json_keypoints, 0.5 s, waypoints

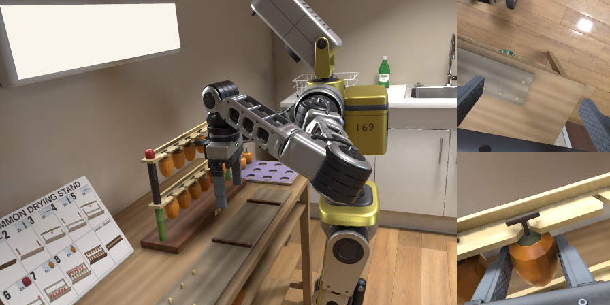R 517 -184 1061, 93 -29 -24, -30 -95 0, 48. L 220 400 1132, 0 0 -100, 0 100 0, 110. Base. Camera -46 1175 1489, 30 -90 -31, -95 -29 -9
{"right": {"points": [405.5, -149.5, 1089.4, 526.9, -151.6, 1060.7, 506.6, -216.9, 1060.8]}, "left": {"points": [219.9, 400.2, 1251.5, 219.9, 465.1, 1131.5, 220.0, 335.1, 1131.6]}, "base": [0.0, 0.0, 0.000]}

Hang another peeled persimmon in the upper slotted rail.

{"right": {"points": [413.7, -151.2, 1084.4, 534.8, -153.9, 1055.7, 515.2, -217.4, 1055.8]}}
